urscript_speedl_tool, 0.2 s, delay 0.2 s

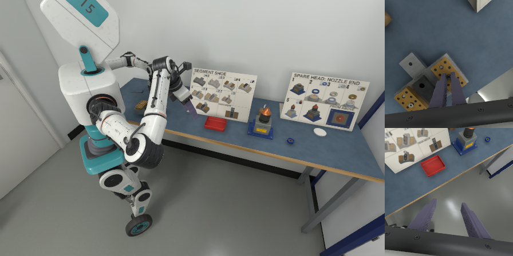R -7 493 661, 36 91 22, 52 0 -85, 64. L -227 707 1015, 0 100 0, 66 0 -75, 10. Base. Camera 779, 0 67 75, 100 0 0

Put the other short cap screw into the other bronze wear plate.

speedl(in_tool([0.000, 0.000, 0.000, 0.00, 0.00, 0.00]), a=5) # right
rq_move(128) # right
speedl(in_tool([0.015, 0.003, 0.001, 0.00, 0.00, 0.00]), a=5) # left
rq_move(255) # left
set_base([0.000, 0.000, 0.00])
